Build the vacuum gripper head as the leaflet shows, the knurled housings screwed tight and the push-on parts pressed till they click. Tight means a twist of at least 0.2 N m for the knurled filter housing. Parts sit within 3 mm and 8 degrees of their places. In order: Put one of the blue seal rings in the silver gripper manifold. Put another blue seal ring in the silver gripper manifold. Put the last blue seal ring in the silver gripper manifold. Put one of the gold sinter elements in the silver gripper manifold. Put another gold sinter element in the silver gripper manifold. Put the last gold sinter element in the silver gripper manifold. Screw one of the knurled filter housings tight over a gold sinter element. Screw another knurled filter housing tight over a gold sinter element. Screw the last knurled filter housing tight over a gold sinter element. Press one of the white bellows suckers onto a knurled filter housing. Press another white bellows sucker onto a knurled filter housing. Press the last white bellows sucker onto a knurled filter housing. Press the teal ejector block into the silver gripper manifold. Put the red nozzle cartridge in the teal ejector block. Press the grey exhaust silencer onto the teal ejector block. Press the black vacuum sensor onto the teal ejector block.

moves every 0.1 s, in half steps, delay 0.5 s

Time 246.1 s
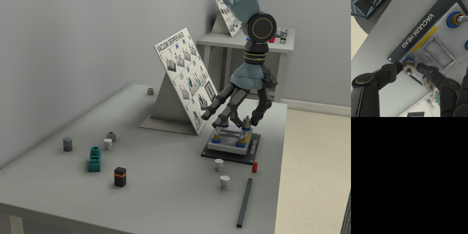C521 R558606530499600500408499460029t500473676i530622659m500525678r470624657e490443524

R499500502500566500500t500519493i500499501m500478490r500495505
R501500503498592499500t500527488i500495504m500465482r500493506
R501498503498604499500t500528488i500492506m500463481r500492507
R501498503499604502500i500491507r500491507
R501498503500604500500i500492506m500463481r500493505
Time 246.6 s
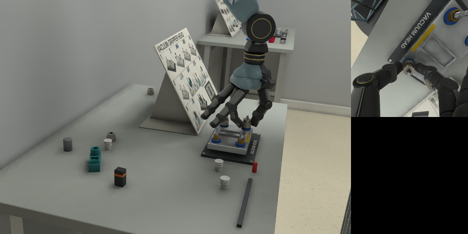C521 R558606530500600500404500470024t500474677i530622659m500521679r470624657e490443526

R501498503500602500500i500492505r500494504
R501498503499600502500i500495503
R502498501499600502500i500496503r500496503
R502498501499600502500i500494503r500495503
R502498501498598499500i500496502r500496502
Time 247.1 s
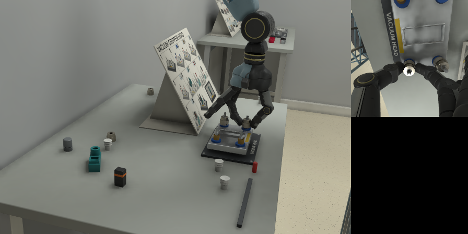C521 R558606530500600500414500551019t500477675i530613666m500520677r470613666e498442556

R502498501497598501500i500501499r500499500
R502498501499596502500r500498501
R503498499499596502500r500496502
R503498499500596500500
R503498499500596500500r500496502
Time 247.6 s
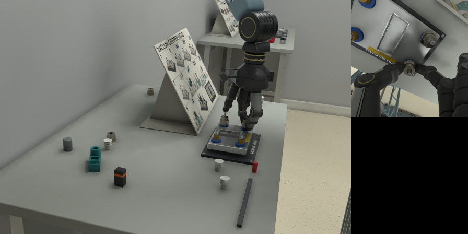C521 R558606530500600500488500599019t500477676i530603673m500520677r470605672e516446589

R503500499499596502500r500496502
R503498499499596502500e648574555
R504498498500596500500
R504500498500596500500
R502498497502590501500
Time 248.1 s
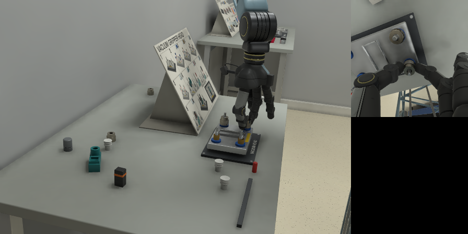C521 R558606530500600500562500579019t500477676i530602674m500520677r470601674e544458613

R502498497501558503500r500498500
hold
Rr500498501
R501498498500498500500
hold
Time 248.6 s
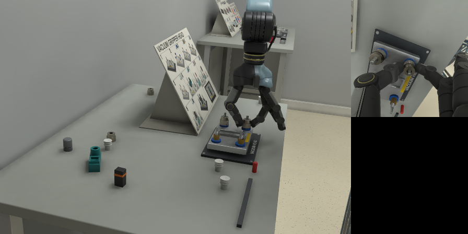C521 R558606530501600499600499495019t500477676i530603674m500520677r470598675e580476626

hold
R501500498500490500500t500520492i500504497m500471487
R501500498500482500500t500507498i500502499m500490497
R501500498500476500500t500499500i500501500m500500501
R501498498500468500500m500501500
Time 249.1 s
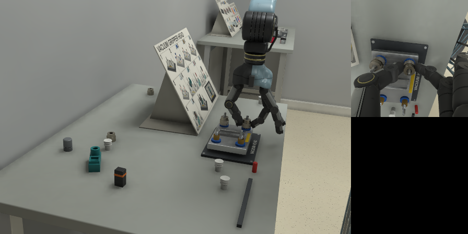C521 R558606530500600500597500477019t500477676i530603674m500520677r470595676e591482627

R501498498500444500500e426460492
R501500498500420500500t500500499i500499500m500500499
R500500500500406500500t500499499i500504498m500502499r500506497
R499500502500404500500m500503500
R499498502500404500500t500499500m500502500
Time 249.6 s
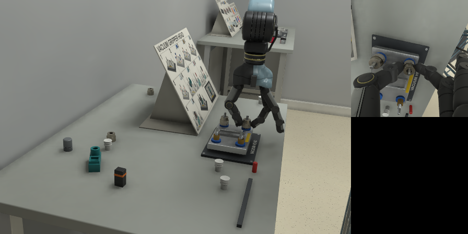C521 R558606530500600500599500490023t500475676i530603674m500521678r470595677e587479626

R499498502500404500500
R500500500501404498500
R498500499501406498500
R498500499499406497500i500506496r500508495
R499498502499404497500i500511492r500515490
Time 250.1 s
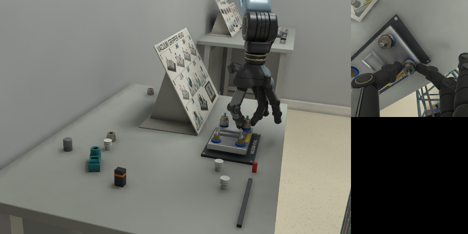C521 R558606530499600500584501554026t500474675i530606672m500523677r470599675e559465621

R500500500500402500500i500513490m500501500r500516489
R498500499500400500500i500510492r500515490
R500498500501400498500i500508493r500508494
R500498500501400498500i500505496r500506495
R501500498501398498500i500504496
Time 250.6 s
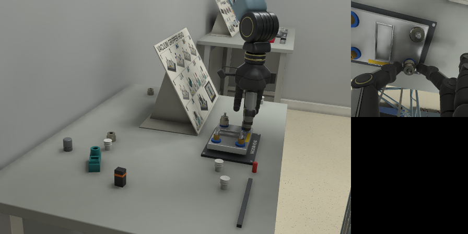C521 R558606530499600500513500599028t500473676i530608670m500524677r470602673e527450600

R498500499502396501500i500504496
R498498499502396501500r500502499
R500500500501396498500
R500500500501400498500
R500500500500422500500
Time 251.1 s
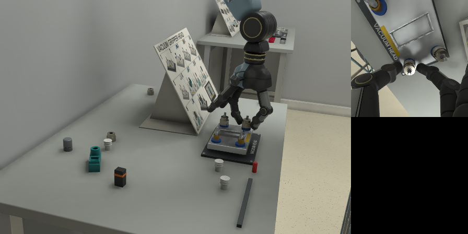C521 R558606530500600499423500564029t500473676i530621660m500525678r470622659e504443570

R501500498502448501500
R502500501502474501500
hold
hold
hold
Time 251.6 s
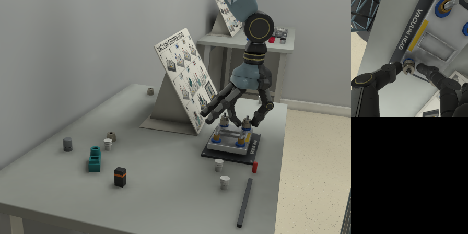C521 R558606530500600499401500484029t500473676i530624657m500525678r470625657e491442535

R500500500500504500500t500503500m500498500
R498500499500510500500t500505500m500496500
R499500502500520500500
R499500502500534500500t500499500m500496501
R499500502500562500500t500501499m500500501
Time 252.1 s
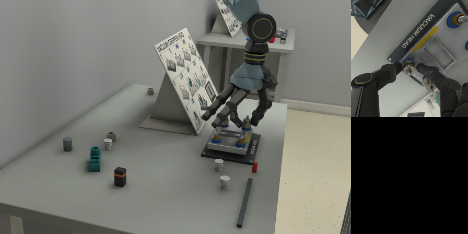C521 R558606530500600500408500460029t500473676i530624657m500525678r470625657e490444524

R500500500500588500500t500510497i500497503m500486495r500498502
R501500503498602499500t500521492i500493506m500472487r500495505
R502500501498606499500t500527488i500493506m500463480r500492507
R500500500500604500500i500492506m500464481r500492507
R500498500499602502500t500526489i500492506m500464481r500492506
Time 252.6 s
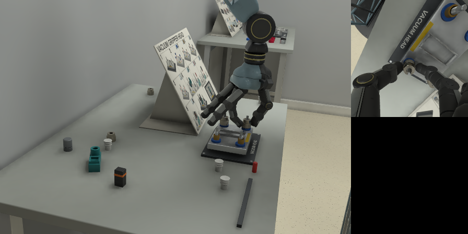C521 R558606530500600500402500479025t500474676i530624657m500522678r470625657e490443530

R500498500499600502500i500492506r500492506
R502498501499600502500i500492505r500493505
R500498500499598502500i500492505r500494504
R500498500497596501500i500492505r500497502
R502498501497594501500i500492505r500498501
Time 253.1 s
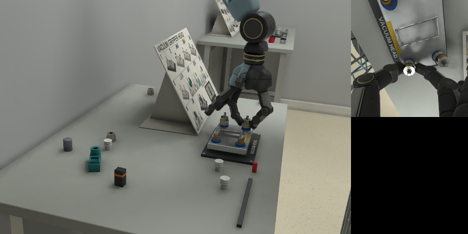C521 R558606530500600501424500565019t500477675i530616664m500520677r470616664e500442562

R502498501500596500500r500498501
R500498500500596500500e619548595
R502500501499594502500r500496502
R502498501499594502500
R502500501500596500500r500496502
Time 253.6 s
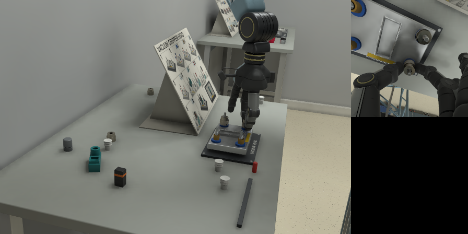C521 R558606530500600500504500600019t500477675i530604672m500520677r470608670e521448594

R500500500500596500500r500496502
R503500499501594503500
R503500499501594503500r500497501e649580529
R501498498500592500500
R501500498500560500500r500497501
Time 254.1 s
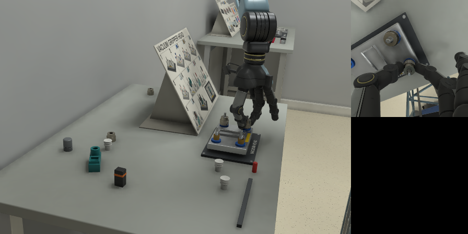C521 R558606530500600500579500561019t500477675i530599675m500520677r470603673e551461617

R501500498502524501500r500496501
hold
hold
hold
hold
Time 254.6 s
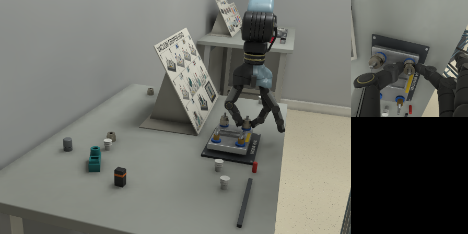C521 R558606530500600499599500488019t500477675i530599675m500520677r470598675e587480626

R502500501500492500500t500515495m500479492
R502500501500482500500t500501500m500498500
R502500501500476500500t500499500m500501500
R500498500500468500500
R502498501500444500500t500500499m500500499
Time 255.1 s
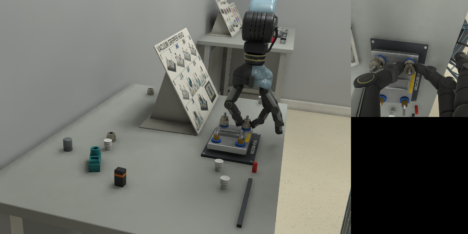C521 R558606530500600500597500477019t500477675i530599675m500520677r470594676e591483626

R500500500500418500500t500500499m500500499e387438483
R498500499498406499500t500499499i500503498m500502500r500504498
R501500498498404499500
R502498501500404500500
R500498500500406500500
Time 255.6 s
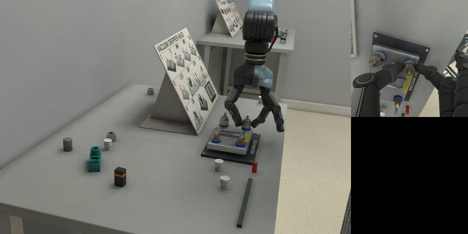C521 R558606530500600500600500498024t500475676i530599675m500522678r470594676e585478626

R498498499501406498500
R498500499501406498500
R497500501501404498500i500508496r500509496
R497500501500402500500i500513492m500501500r500513493
R498498499498402499500t500500501i500513491r500514492
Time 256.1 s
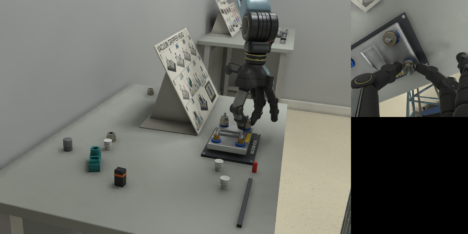C521 R558606530499600500568501574027t500473675i530602673m500523677r470597674e553462618

R500498500501402498500i500506495r500514491e410466390
R500498500501400498500i500506495r500512492
R500500500501398498500i500505496m500501500r500510492
R500500500501398498500i500507495r500506495
R500500500502398501500i500513489
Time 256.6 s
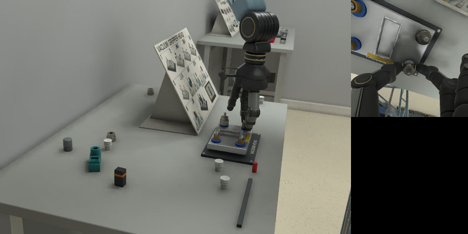C521 R558606530499600500486500599028t500473675i530612668m500524678r470607669e522448595

R501500498502396501500i500511491r500504496
R501500498501396498500r500502498
R499500497501400498500r500502498
R498500499503422499500
R500500500502448501500
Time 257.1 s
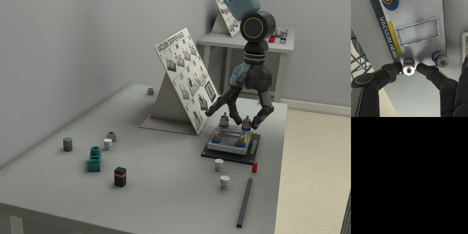C521 R558606530500600499413500548029t500473676i530616664m500525678r470622660e501442565

R501500503500474500500
hold
hold
hold
R500500500502504501500t500502500i500501499m500499501r500502498
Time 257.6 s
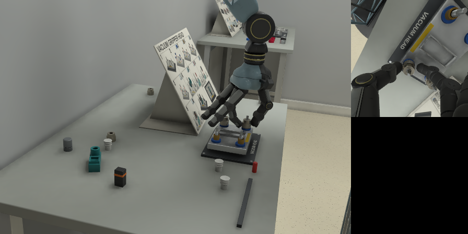C521 R558606530500600499404500472029t500473676i530624658m500525678r470622659e491443530

R500500500500510500500t500506500m500496501
R500500500500520500500m500496500
R499500502500532500500t500500499m500494500
R498500499500560500500t500502499m500499499
R498500499500588500500t500511496i500499500m500485494r500501499
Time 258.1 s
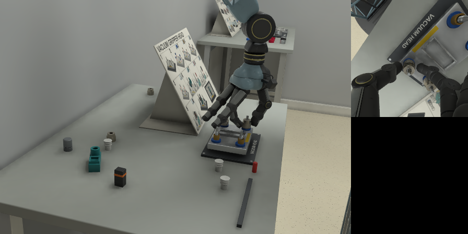C521 R558606530500600500408500461029t500473676i530624658m500525678r470623659e490443526

R502500501500604500500t500522492i500496503m500472487r500498502
R502500501499606502500t500529487i500493505m500462480r500494505
R500498500497604501500i500494505m500463481r500492506
R499498502497602501500t500527488i500496503r500492506
R501498503500600500500i500498501r500494504
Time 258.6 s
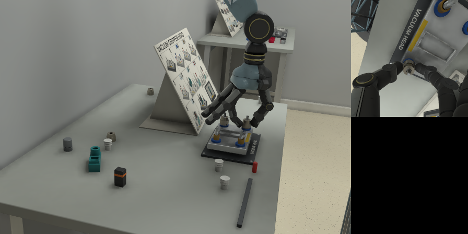C521 R558606530500600500400500495024t500474676i530623659m500521678r470622660e491442535

R502498501500598500500i500498501r500498501
R502498501499598502500
R502498501499598502500
R502500501499596502500
R502500501499594502500
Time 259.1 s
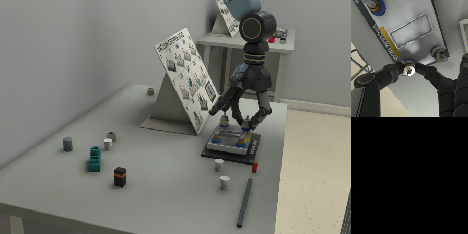C521 R558606530500600500438500578019t500477675i530610669m500520677r470609669e504443571

R502498501499594502500
R502500501497596501500i500504497r500504497
R502500501500596500500
R503498499500596500500
R503500499499594502500e645572552
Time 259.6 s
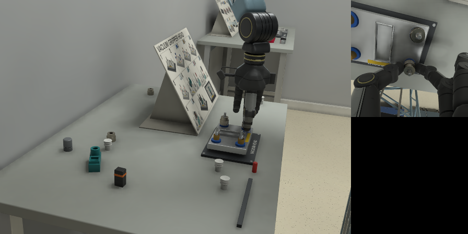C521 R558606530500600500521500598019t500477675i530604673m500520677r470603673e527451600

R503500499499592502500
R503500499502586501500
R501500498502582501500
R501500498501564503500e579544507
R503500499499534502500
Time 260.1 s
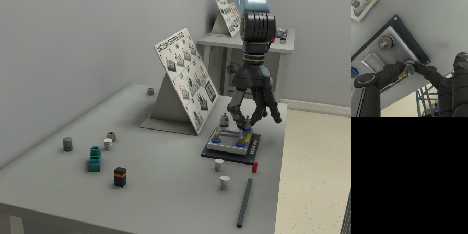C521 R558606530501600500589499546019t500477675i530602674m500520677r470602674e558464620

R501500498
hold
hold
hold
R501500498500490500500t500521491i500506497m500470486r500506497
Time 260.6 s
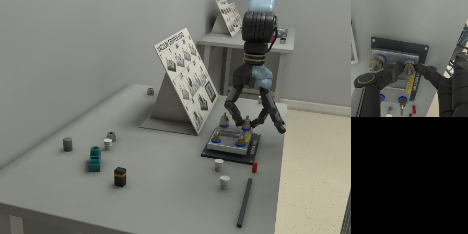C521 R558606530500600500598500479019t500477675i530602674m500520677r470601674e589481627

R501500498500482500500t500508497i500502499m500488496r500502499
R501500498500476500500t500499500i500499500m500500501r500499500
R501498498502468501500m500501500
R500498500500444500500i500498501r500498501
R500500500500418500500t500500499m500500499
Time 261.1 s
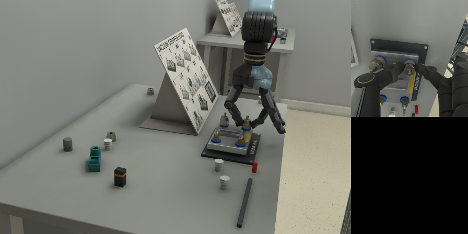C521 R558606530500600499597500478019t500477675i530602674m500520677r470602674e589481627

R499500502500406500500t500499500i500504498m500502500r500505498
R500498500500404500500i500504498m500502500
R499498502500404500500t500499500
R499500502501404498500
R499500502501406498500e380444424
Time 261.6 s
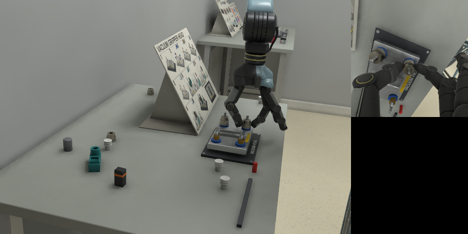C521 R558606530500600500599500513024t500475676i530602674m500522678r470602674e578475625

R500498500501406498500i500502498r500503498
R500498500499404497500i500506496r500507495
R499500502499402497500i500508494r500508494
R497500501500402500500i500507495
R500500500500402500500i500507495
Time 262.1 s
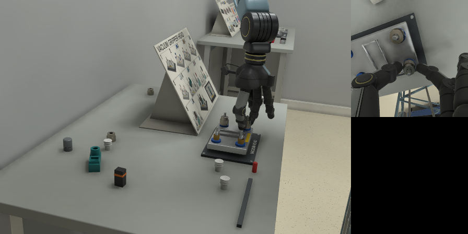C521 R558606530499600500554500584028t500473676i530606672m500524678r470605672e543457612

R501498498501402498500r500506496
R498500499501400498500i500507495
R499500497500398500500i500505496r500507495
R500500500502396501500i500505496m500501500r500507495
R502498501502396501500r500507495
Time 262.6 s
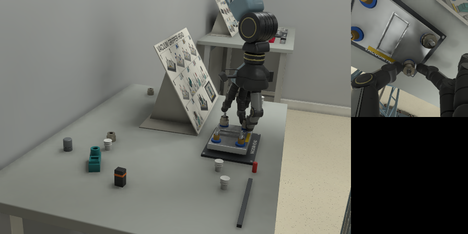C521 R558606530499600499477500597028t500473676i530609669m500524678r470607671e516446588

R500500500503396499500i500505496r500507495
R500500500501400498500
R501500498501420498500i500503497r500504496
R501500498502446501500
R500500500502474501500i500502498
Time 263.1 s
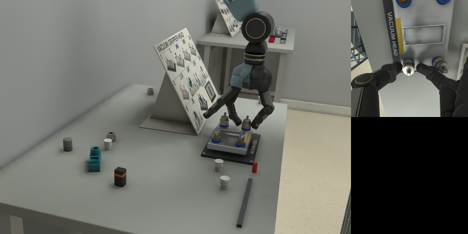C521 R558606530499600499405500531028t500473676i530617663m500525678r470616665e497442555

Ri500504496
Rr500501499
Rr500501499
Rt500502500i500506495m500499500r500502498
R501500498500504500500t500505500m500496500
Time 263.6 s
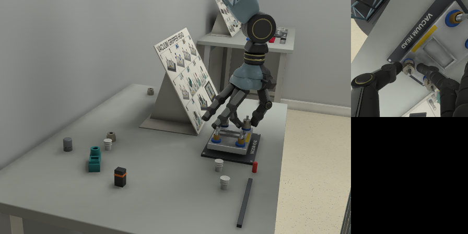C521 R558606530500600500408499461029t500473676i530619662m500525678r470622659e490444524

R500500500500510500500
R500500500500520500500t500499500m500496500
R500500500500532500500m500496500
R500500500500562500500t500510496i500499501m500487495r500498502
R499500502500588500500t500522492i500495504m500474488r500496504
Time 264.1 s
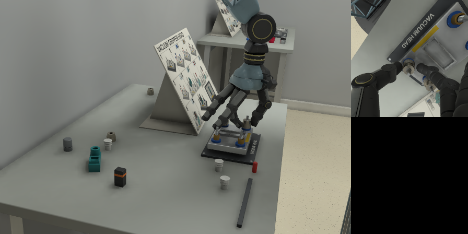C521 R558606530500600500408500461028t500474676i530621661m500525678r470624657e490444522

R501500503498602499500t500528488i500491507m500463480r500493506
R501500503497604501500i500492506r500492506
R501498503499606502500i500492506m500463481r500492506
R501498503500606500500i500492505r500492506
R501500503500602500500t500525489i500492505r500492505
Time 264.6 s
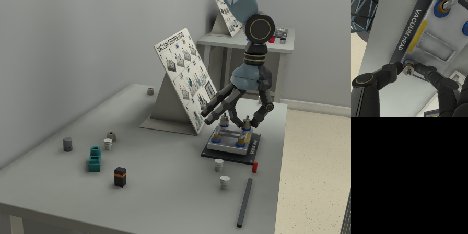C521 R558606530500600501400500495022t500475675i530624658m500520678r470624658e491443532

R502498501499600502500i500492505r500492505
R503498502499598502500i500492505r500492505
R503500502497598501500i500492505r500492505
R502498501497596501500i500491504r500492504
R502498501500594500500i500494503r500492504
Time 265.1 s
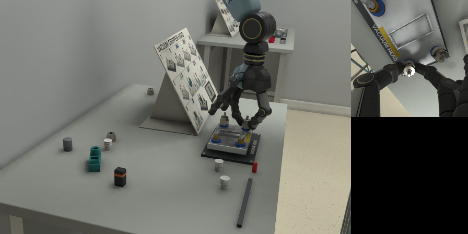C521 R558607530500600500431500572020t500477675i530612667m500520677r470613666e503443568

R503500499500594500500i500495502r500494503
R503500499499596502500
R503498499499596502500
R503498499499584502500
R501498498500570500500
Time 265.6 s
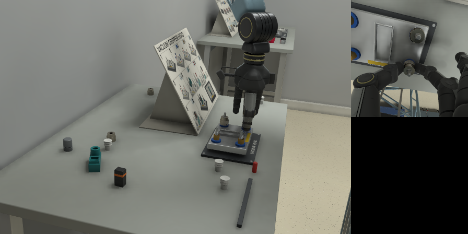C521 R558607530500600500522500598019t500477675i530598675m500520677r470600674e525450599

R501498498500560500500
R501500498499556502500
R501500498501556503500
R501500498502556501500
R501500498500548500500
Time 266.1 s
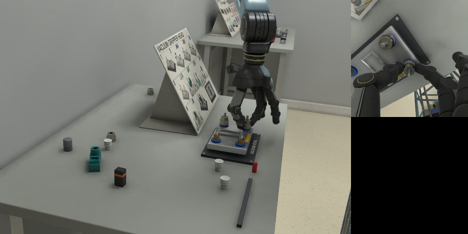C521 R558607530500600500586500551019t500477675i530595676m500520677r470595676e555463619

R500500500500480500500
hold
hold
hold
hold
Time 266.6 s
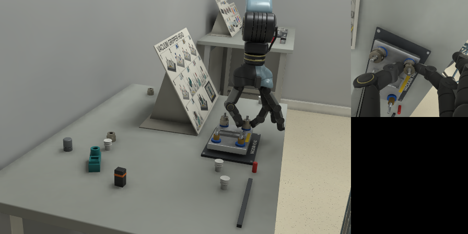C521 R558607530500600500600500504020t500477675i530595676m500520677r470595676e576474625

Rt500513495m500481492
R499498502t500501500m500500501
Rt500499500m500500501
R501498503m500500499
Rt500500499m500500499
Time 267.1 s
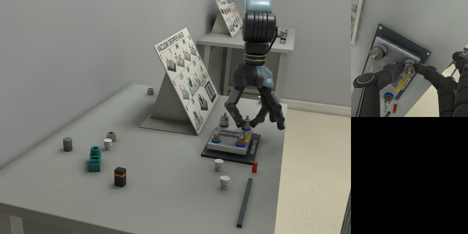C521 R558606530500600500599500516019t500477675i530595676m500519677r470595676e572472624

R500496500t500499499m500500499
R500486500t500496500i500502499m500504500r500502499
R500474500t500491500i500515492m500510500r500515492
R500460500i500517491r500517491
R498448496500496500500t500495500i500516490m500505500r500516490
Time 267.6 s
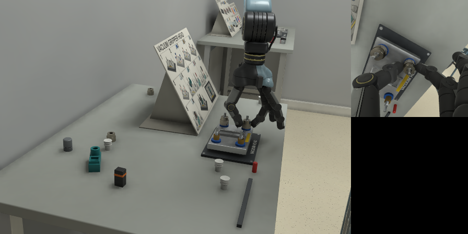C521 R558606530500600500599500516024t500475676i530595676m500522678r470595676e572472624

R477448480500482500500i500515489r500515489
R452456461500466500500i500513490r500513490e418466472
R430470447500454500500e422494465
R421478441500448500500e430512461
R420486440500446500500i500502498r500501499e421512453
